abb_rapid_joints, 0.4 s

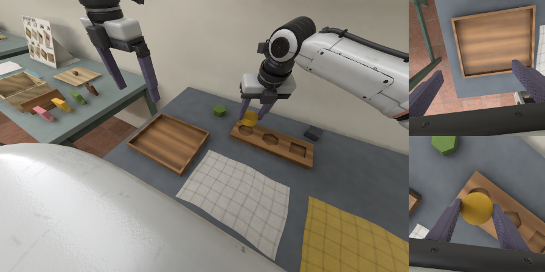R joints 93 1 -83 69 81 -86 40, 548 74 112, 23 12 -97, 47 -88 0, 57. L joints -7 119 22 109 121 -92 27, 363 389 220, 0 0 -100, 0 -100 0, 128. Torso joints 330. Base. Camera 138 37 445, 56 31 -76, 48 -88 0
T_ROB_R: MoveAbsJ [92.9,1.0,-83.1,69.1,80.5,-86.0,40.1], vmax, fine, tool0;
T_ROB_R: g_MoveTo 57.4;
T_ROB_L: MoveAbsJ [-7.4,118.8,21.8,108.9,121.2,-92.2,27.0], vmax, fine, tool0;
T_ROB_L: g_MoveTo 128.0;
Set_torso [330.4];
Set_base [0.0,0.0,0.0];

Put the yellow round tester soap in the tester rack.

T_ROB_R: MoveAbsJ [88.4,0.3,-85.2,66.5,77.2,-82.0,38.9], vmax, fine, tool0;
T_ROB_R: g_MoveTo 52.5;
